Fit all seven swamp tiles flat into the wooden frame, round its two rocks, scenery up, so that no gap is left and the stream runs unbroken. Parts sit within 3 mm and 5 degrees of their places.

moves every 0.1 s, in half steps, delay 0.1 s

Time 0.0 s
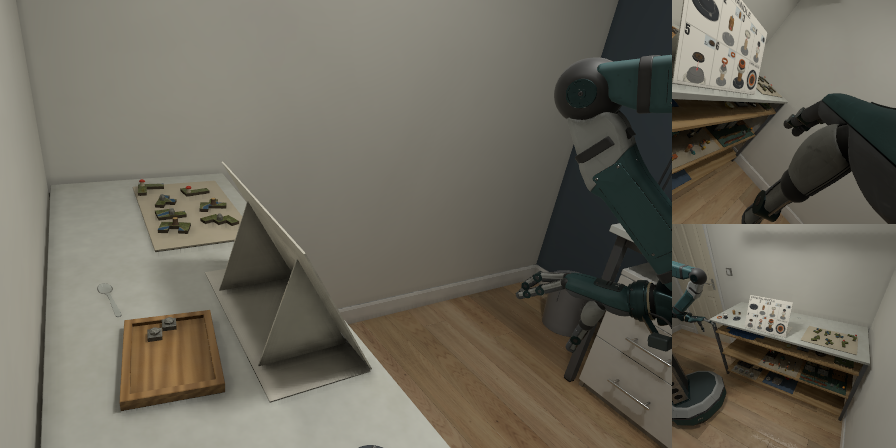C525 R604615422462588528436453561096t515488623i521606624m504606625e597519433

hold
B500500497
B500500490
B500500479
B500500468
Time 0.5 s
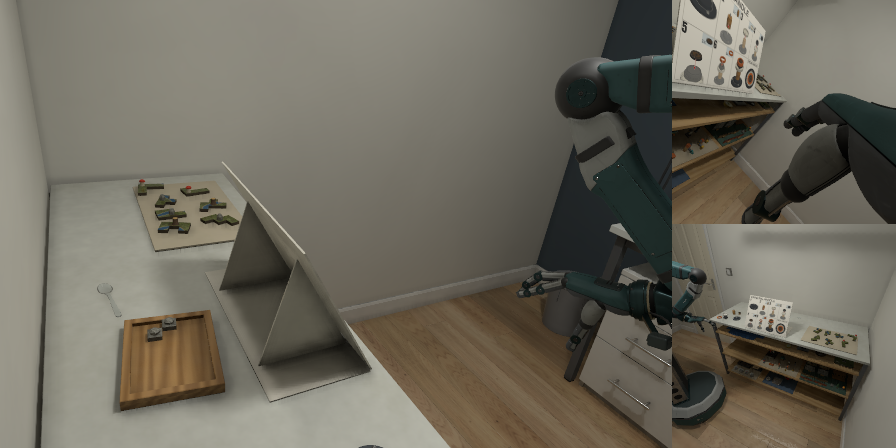C525 R605615423462588529437453562096t515488623i521606624m504606625e598519434

B500500457
R500500502 B500500448
B500500439
B500500432
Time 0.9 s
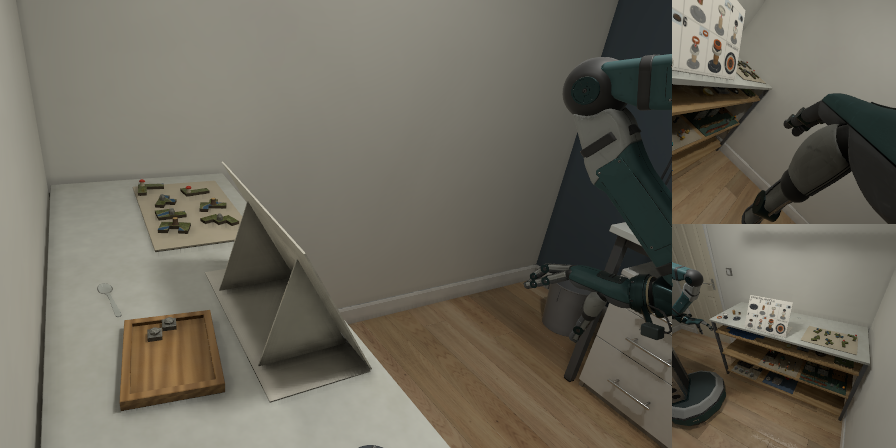C525 R611615432467588534445453569096t515488623i521606624m504606625e605519443

B500500426
B500500422
R502500500 B500500417
B500500415
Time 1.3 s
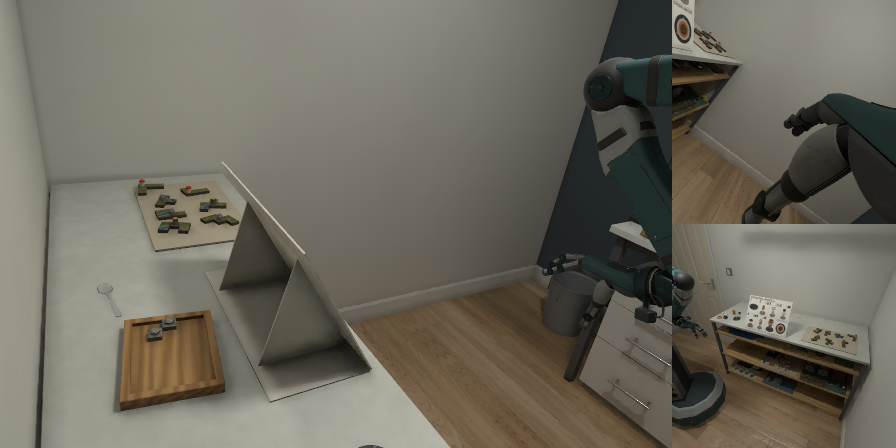C525 R624615444474588540461453579096t515488623i521606624m504606625e620519456

B500500415
R500500500500500500500 B500500415
B500500417
B500500421
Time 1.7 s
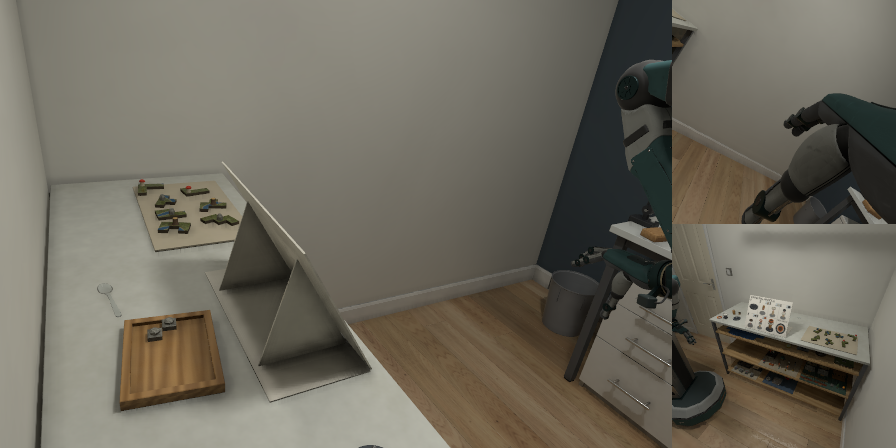C525 R642615455485588545482453586096t515488623i521606624m504606625e640519467

B500500427
B500500433
B500500440
B500500448
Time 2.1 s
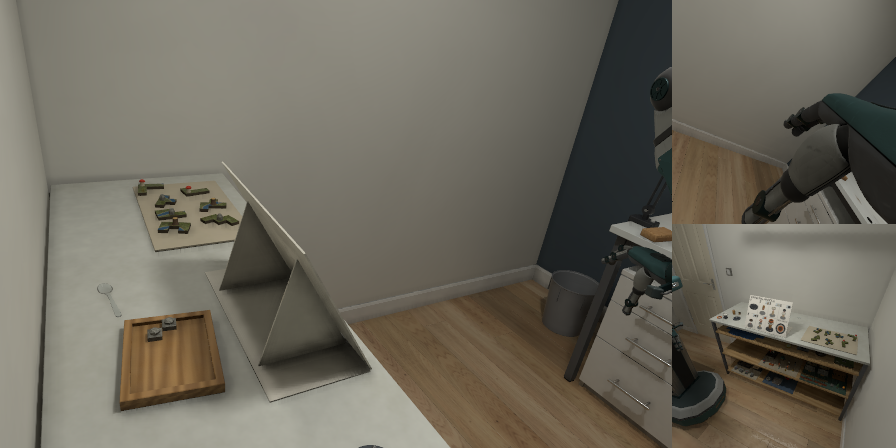C525 R659615460494588547499453588096t515488623i521606624m504606625e660519472

B500500458
B500500468
B500500479
B500500490
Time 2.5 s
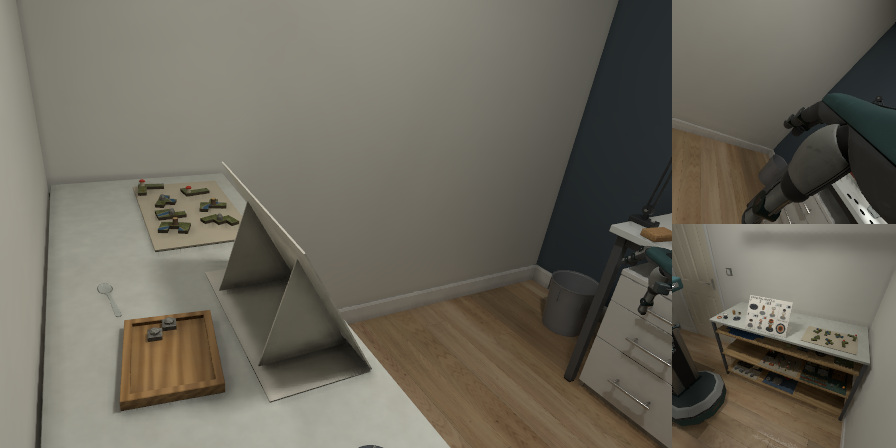C525 R667615461499588547509453588096t515488623i521606624m504606625e672519473

R498500500 B502500498
B507500501
B514500501
R498500502 B521500501
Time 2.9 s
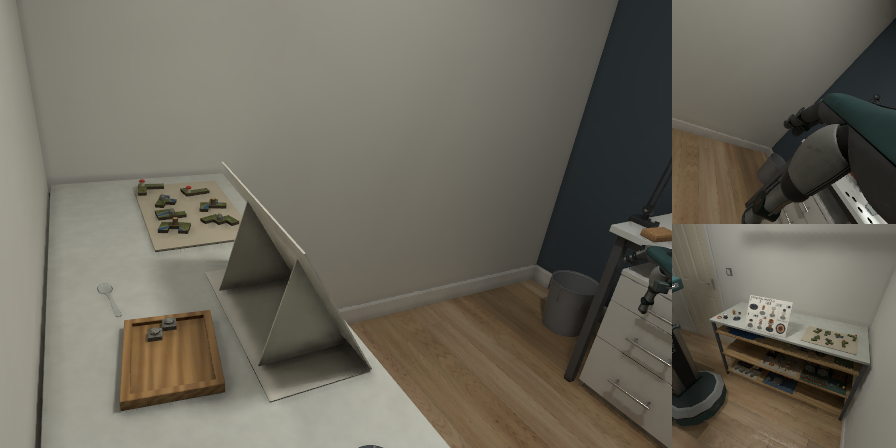C525 R668615462500588548510453588096t515488623i521606624m504606625e673519474

B528500501
B534500501
B540500501
B545500501
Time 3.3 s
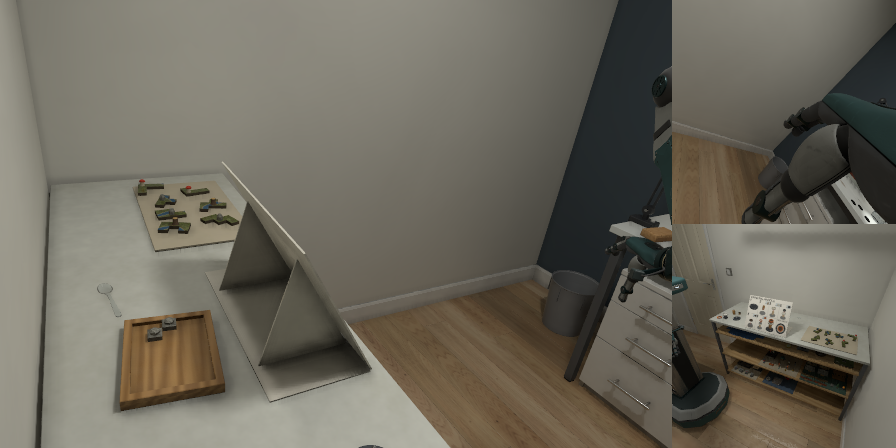C525 R662615473500588548510453588096t515488623i521606624m504606625e668519483

B551500501
B556500501
B561500501
B565500501
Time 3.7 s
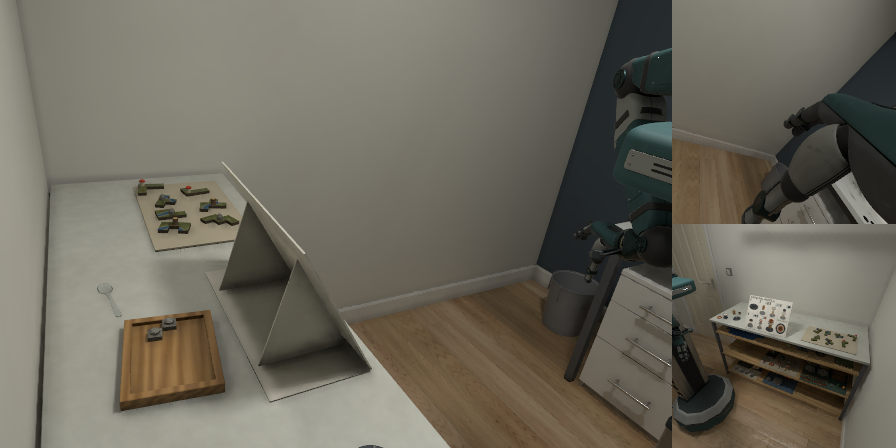C525 R652615492500588548510453588096t515488623i521606624m504606625e658519501

B568500501
B571500501
B573500501
B576500502
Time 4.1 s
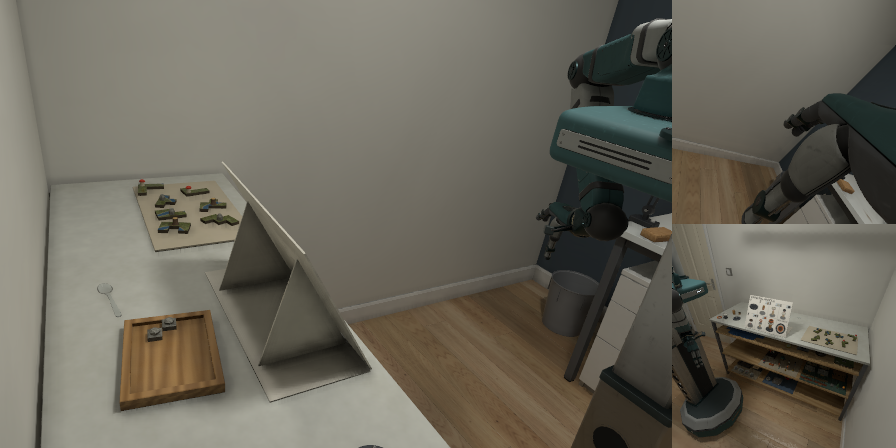C525 R638615516499588547510453588096t515488623i521606624m504606625e645519525

B577500502
B578500502
B578500501
B578500501
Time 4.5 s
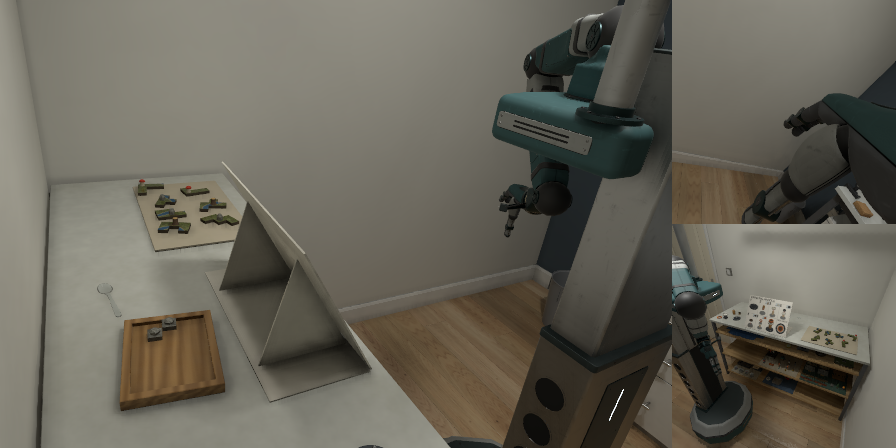C525 R624615541499588547509453588096t515488623i521606624m504606625e629519553

B577500501
B576500502
B574500502
B571500502
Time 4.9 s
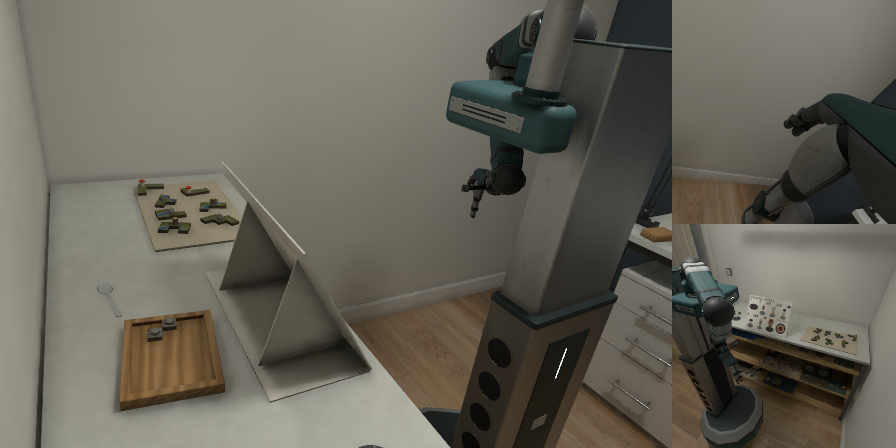C525 R607615571499588547509453588096t515488623i521606624m504606625e613519580

B568500501
B565500501
B560500501
B556500501
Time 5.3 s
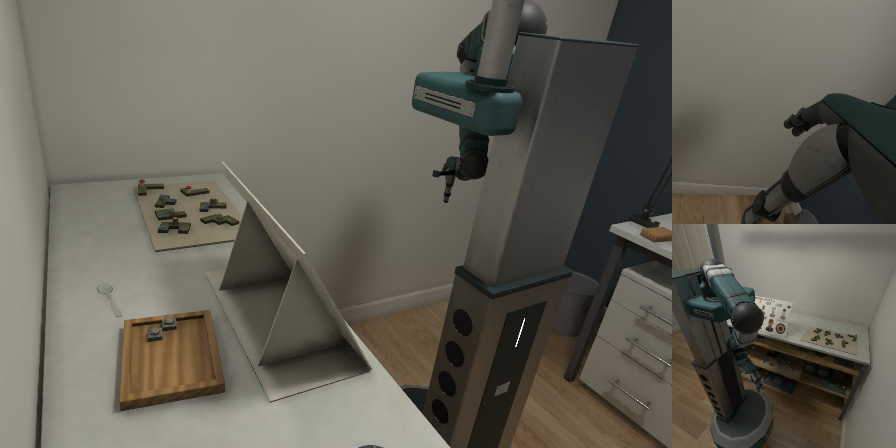C525 R593615595499588547509453588096t515488623i521606624m504606625e599519605

B550500501
B545500501
B539500501
B534500501
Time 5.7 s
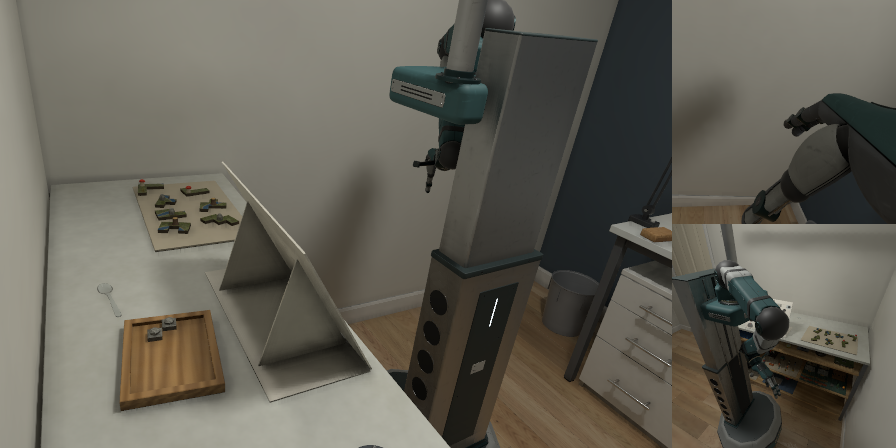C525 R583615613499588547508453588096t515488623i521606624m504606625e589519623

B527500500
B520500500
B514500500
B508500500
